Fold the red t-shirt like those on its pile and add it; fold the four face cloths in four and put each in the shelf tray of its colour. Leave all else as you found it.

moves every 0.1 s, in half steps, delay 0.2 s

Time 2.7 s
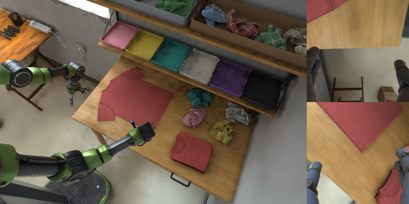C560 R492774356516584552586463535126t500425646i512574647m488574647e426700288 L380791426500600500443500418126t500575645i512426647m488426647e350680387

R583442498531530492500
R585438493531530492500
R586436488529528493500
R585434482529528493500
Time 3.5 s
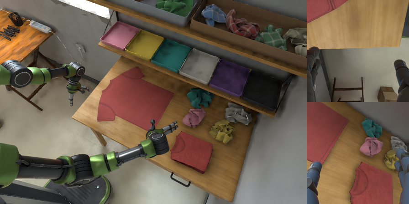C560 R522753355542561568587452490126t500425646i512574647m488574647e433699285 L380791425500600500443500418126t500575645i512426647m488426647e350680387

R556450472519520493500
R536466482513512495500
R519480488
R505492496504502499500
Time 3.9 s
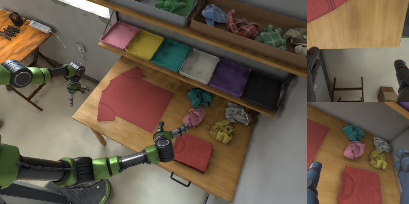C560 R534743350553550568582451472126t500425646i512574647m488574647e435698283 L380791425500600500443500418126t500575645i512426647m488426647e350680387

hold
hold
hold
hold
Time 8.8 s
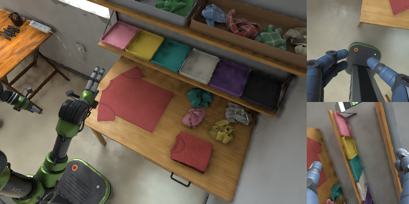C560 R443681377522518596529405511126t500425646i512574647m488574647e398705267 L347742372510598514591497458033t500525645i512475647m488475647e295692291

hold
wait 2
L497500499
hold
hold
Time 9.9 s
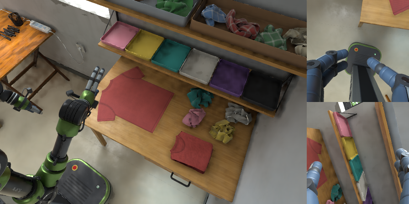C560 R443681377522518596530405511126t500426646i512573647m488573647e398705267 L347742372510598514591497458033t500525645i512475647m488475647e295692291

R496536489488518535500t500511499i500489499m500489499
R495538487488518535500t500511500i500489500m500489500
R495538487486518535500t500512500i500488500m500488500
R494536485486518535500t500513500i500487500m500487500
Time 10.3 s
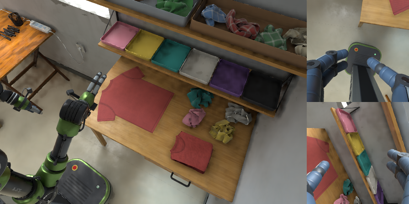C560 R443686376526527593545411513099t500441645i512557646m488557646e398705267 L347742372510598514591497458033t500525645i512475647m488475647e295692291

R494536485486518535500t500512500i500488500m500488500
R494538483487518537500t500512500i500488500m500488500
R494538483487518537500t500512500i500488500m500488500
R494538483486520535500t500512500i500488500m500488500
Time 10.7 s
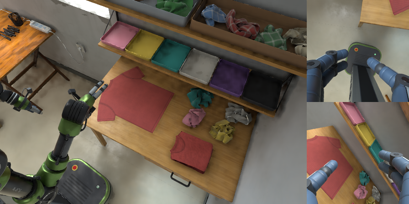C560 R443693374529540587564424514069t500457645i512543646m488543646e398705267 L347742372510598514591497458033t500525645i512475647m488475647e295692291

R494538483486520535500t500508500i500493500m500493500
R493538481486518535500t500508498i500494499m500494499
R492538479486518535500t500503500i500497500m500497500
R492538479486518535500t500507499i500495499m500495499
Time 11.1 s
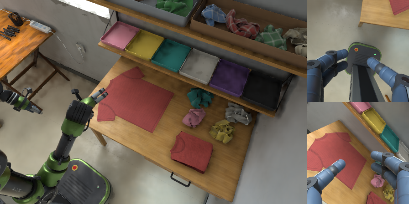C560 R442700371529553580580440511043t500470646i512530647m488530647e398705267 L347742372510598514591497458033t500525645i512475647m488475647e295692291

R492538479488518535500t500517495i500486497m500486497
R492540479488520535500t500502500i500498500m500498500
R489540478486524531500t500495502i500502501m500502501
R489540478485528527500
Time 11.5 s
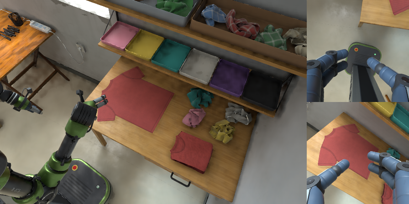C560 R440707367525565572591459506026t500480644i512523645m488523645e398705267 L347742372510598514591497458033t500525645i512475647m488475647e295692291

R489540478483530524500
R489542476485532521500
R489540476485534521500t500499500
R487540473485534521500
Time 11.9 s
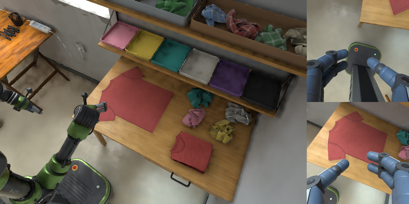C560 R439714364523575562597476494032t500475645i512524646m488524646e396704265 L347742372510598514591497458033t500525645i512475647m488475647e295692291

R487540473483534522500
R487542473483532522500
R487544471483532522500
R485542472485532521500
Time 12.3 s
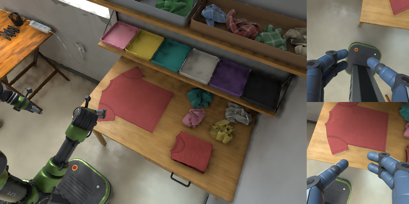C560 R437721359524583550596486476033t500474646i512524646m488524646e394704261 L346742372510598514591497458033t500525645i512475647m488475647e295692291

R484540470485534521500
R483540468485534521500
R483542468485534521500
R485544467484532519500
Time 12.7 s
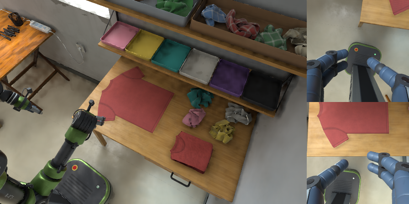C560 R435729354522590537591495459033t500474646i512524646m488524646e392703258 L347742372510598514591497458033t500525645i512475647m488475647e295692291

R484544465482532520500
R484544465484532519500
R487538471486528518500
R489528476491522514500
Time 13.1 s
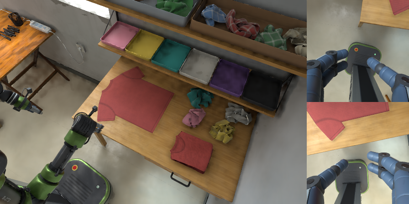C560 R432736348516596524582501442033t500474646i512524646m488524646e390702255 L346742372510598514591497458033t500525645i512475647m488475647e295692291

R492516486
R495508493497506503500
hold
R500500500
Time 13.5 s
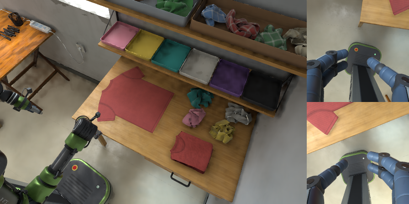C560 R430742344510598516572503431033t500474646i512524646m488524646e388702253 L346742372510598514591497458033t500525645i512475647m488475647e295692291

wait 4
R500500500
hold
hold
B502498501
B507493502
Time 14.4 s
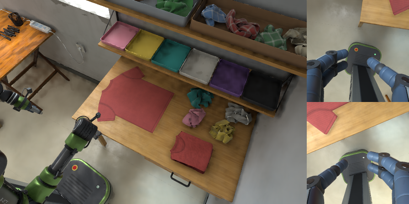C560 R430742344510598515572503431033t500474646i512524646m488524646e389702253 L346742372510598514591497458033t500525645i512475647m488475647e295692291

B515486504
B524478507
B531470509
B538464511
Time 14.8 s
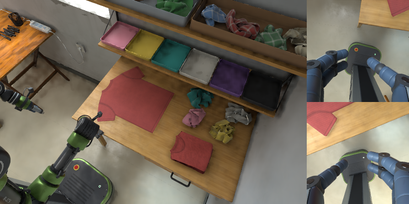C560 R433742345511598515572503431033t500474646i512524646m488524646e393702254 L350742373511598515591496459033t500525645i512475647m488475647e299692291

R510502503 B543459512
B547456513
B549453514
B551452515
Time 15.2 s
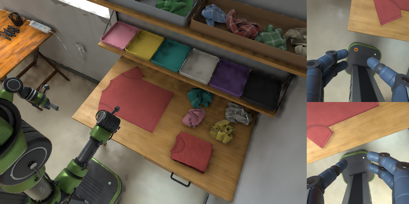C560 R455742353509598515575503433033t500474646i512524646m488524646e414702260 L370742378510598515592497462033t500525645i512475647m488475647e318692295

B550453515
B548455514
B545457513
B541461511
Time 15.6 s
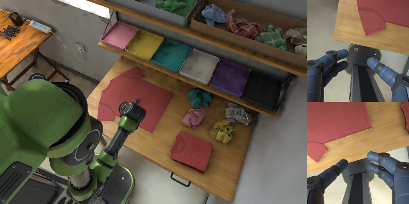C560 R480742364509598516577503437033t500474646i512524646m488524646e443702269 L395742385509598515594497466033t500525645i512475647m488475647e346692299

L495498498 B535467510
B528473508
B521480506
B513488503
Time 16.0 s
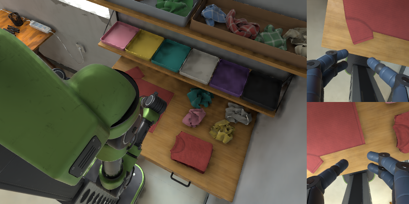C560 R500742373508598516579503439033t500474646i512524646m488524646e466702278 L414742392508598515595497469033t500525645i512475647m488475647e369692305

hold
hold
hold
hold
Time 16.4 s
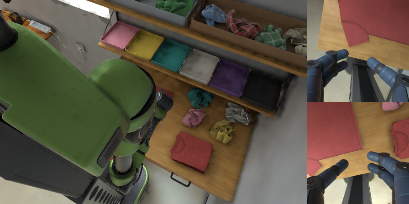C560 R505742376508598516580503440033t500474646i512524646m488524646e475702281 L419742394508598516595497470033t500525645i512475647m488475647e378692306

hold
hold
hold
hold
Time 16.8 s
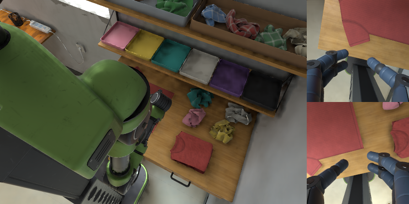C560 R504742376508598516580503440033t500474646i512524646m488524646e475702281 L418742394509598516595497470033t500525645i512475647m488475647e377692307

hold
hold
R497502499 L497502499
R500512500e500514500 L500512500e500514500
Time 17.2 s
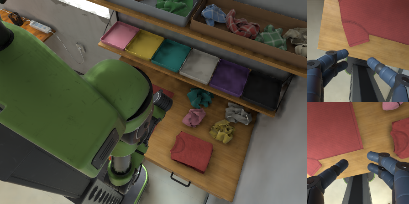C560 R505742376508598516580503440033t500474646i512524646m488524646e475702281 L418742394508598516595497470033t500525645i512475647m488475647e377692307

R500530500e500530500 L500530500e500530500
R500544500e500546500 L500544500e500546500
R500548500e500552500 L500548500e500550500
R499540498e500542500 L500540500e500542500
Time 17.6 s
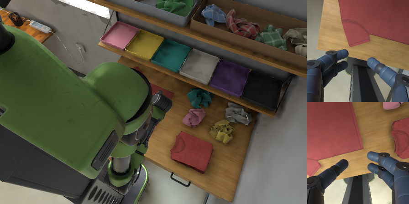C560 R505745376508598516580503440033t500474646i512524646m488524646e475703281 L418745394508598516595497470033t500525645i512475647m488475647e377694307

Re500526500 Le500526500
hold
hold
R500500500 L499500498
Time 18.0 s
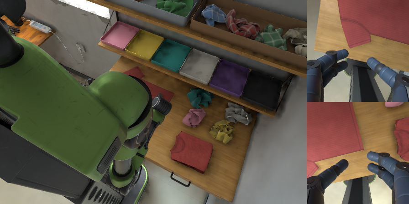C560 R505751376508598516580503440033t500474646i512524646m488524646e475711281 L418751394508598516595497470033t500525645i512475647m488475647e377701307

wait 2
R500502500 L500502500
R497514499 L500514500
R496532500498498501500 L499532498498502501500
R493554498494496502500 L497556499497502503500
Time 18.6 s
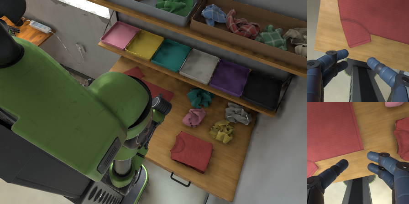C560 R505752376508598516580503440033t500474646i512524646m488524646e475711281 L418751394508598516595497470033t500525645i512475647m488475647e377701307

R491574499493494503500 L497574499495502504500
R489584500493494503500 L500586500493502505500
R487590499493494503500 L500588500493502505500
R489588498494494502500 L500588500493504505500
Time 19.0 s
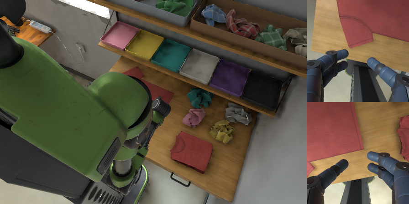C560 R503761376507599513581502442033t500474646i512524646m488524646e475711281 L418761394507599513595498469033t500525645i512475647m488475647e377702308

R489586498494492502500 L498586501493504505500
R490574497494494502500 L498574501
R493558498496496501500 L498558501496502501500
R495534498 L499534498
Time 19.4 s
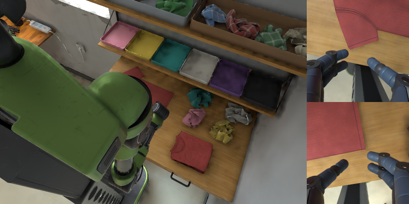C560 R501776375505599509583501445033t500474646i512524646m488524646e476712283 L418776394504599509594499467033t500525645i512475647m488475647e377704312

hold
hold
L499500498
hold
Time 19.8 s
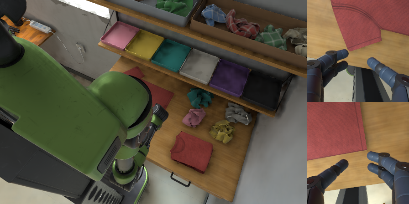C560 R501782375504600508584501446033t500474646i512524646m488524646e477712284 L418782394504600508594499466033t500525645i512475647m488475647e378705315

hold
R500504500 L500504500
R500514500e501516502 L500514500e498514501
R500532500e501534502 L500532500e498532501
R500550500e501548502 L499550498e500548500
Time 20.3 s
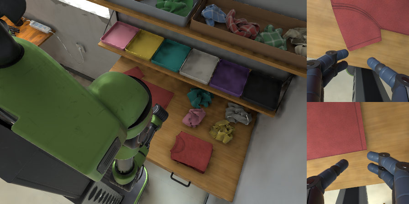C560 R501782375504600508584501446033t500474646i512524646m488524646e477712284 L418782394504600508594499466033t500525645i512475647m488475647e378705315

R500564500e501554504 L499564498e501554502
R500560500e501554504 L499560498e501554502
R499558498e501554502 L500556500e501554502
R499552498e500554500 L500552500e500554500
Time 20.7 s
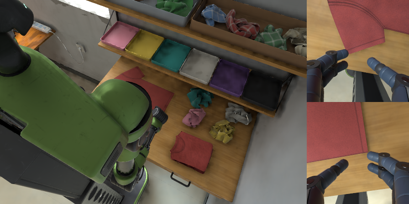C560 R501791375504600508584501446033t500474646i512524646m488524646e478718284 L418791394504600508594499466033t500525645i512475647m488475647e378712315

R499552498e500554500 L500552500e500554500
R499552498e501554502 L499554498e500554500
R500546500e500554500 L499546498e499552498
R500534500e500546500 L499534498e499546496
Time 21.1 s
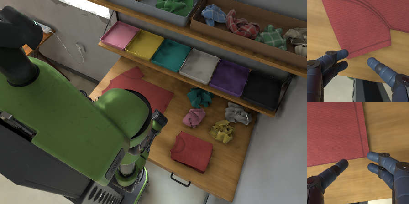C560 R501800375504600508584501446033t500474646i512524646m488524646e478728284 L418800394504600508594499466033t500525645i512475647m488475647e378721315

R500516500
hold
hold
R499500498
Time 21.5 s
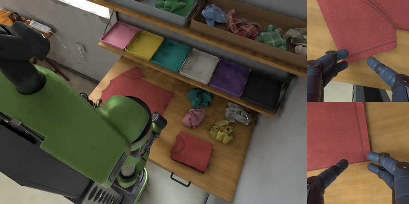C560 R501806375504600508584501446033t500474646i512524646m488524646e477736284 L418806394504600508594499466033t500525645i512475647m488475647e378729314

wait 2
R500502500 L500502500
R501506502 L501504502
R500508504498498501500 L501508502
R500510504 L501510504
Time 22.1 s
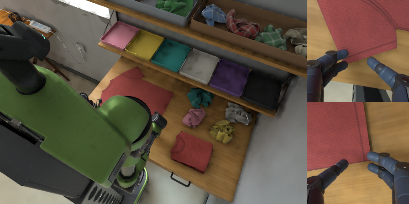C560 R501806375504600508584501446033t500474646i512524646m488524646e477736284 L418806394504600508594499466033t500525645i512475647m488475647e378729315

R498512505 L501510502
R500512504 L499510503
R499512503 L498512501
R500512500 L500512500
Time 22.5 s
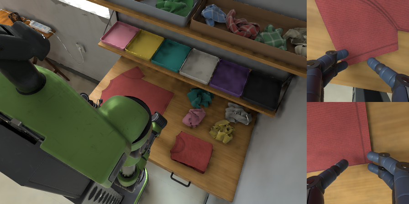C560 R501808376504600507584501446033t500474646i512524646m488524646e478736286 L418808394504600508594499466033t500525645i512475647m488475647e378729315

R500512500 L500512500
R500512500 L500512500
R500512500 L499512498
R497512499 L499512498
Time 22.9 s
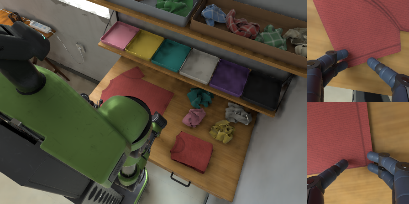C560 R501810377504600507584501447033t500474646i512524646m488524646e479736286 L418810394504600508594499466033t500525645i512475647m488475647e378730316

R499512498 L499512498
R499512498 L500512500
R499500498 L500500500
Rm500500501
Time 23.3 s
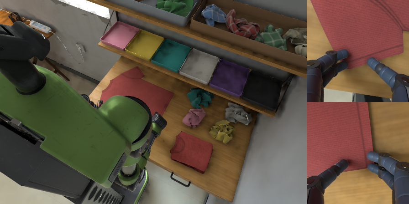C560 R501812377504600507584501446033t500474645i512524646m488524646e479736287 L418812394504600508594499466033t500525645i512475647m488476646e378730316

L500498500
R500500500
hold
hold
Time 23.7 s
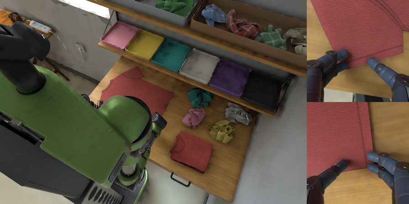C560 R501812377504600507584501446033t500474645i512524646m488524646e479736287 L418811394504600508594499466032t500525645i512475647m488476646e378730317

Rm500501501
hold
R500502500 L500502500
R500504500 L500504500
hold
Lm500499501
L500504500
hold
R500504500
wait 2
Rt500504500i500497500m500496500 Lt500496500i500504500m500504500
Rt500505500i500496500m500495500 Li500505500m500505500
Rt500505500i500496500 Lt500496500i500505500
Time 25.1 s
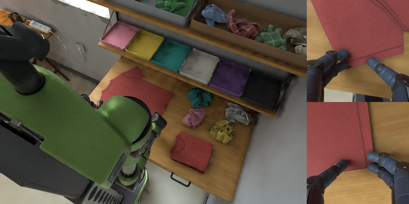C560 R501812377504600507584500446033t500474645i512524646m488524647e479736287 L418812394504600508594499466032t500525645i512475647m488476646e378730317

Rt500505500i500496500m500495500 L502506499t500496500i500505500m500500501
R500506500t500505500i500496500m500495500 Lt500496500i500505500m500499500
Rt500505500i500496500 L501504497t500496500i500505500
R499504498t500505500i500496501m500496501 Lt500496500i500505500
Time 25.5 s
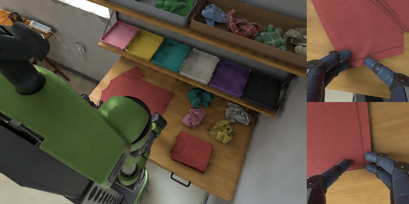C560 R501812377504600507584500447023t500480646i512520646m488520646e479736287 L418812395504600508594499466024t500521645i512481647m488478646e378730317

Rt500505500i500496501m500496501 Lt500496500i500505500
R499504498t500506500i500495500m500496501 L500504500t500495500i500506500
Rt500506499i500494499m500495500 Lt500495500i500506500m500499501
Rt500506499i500494499m500495500 Lt500495500i500506500
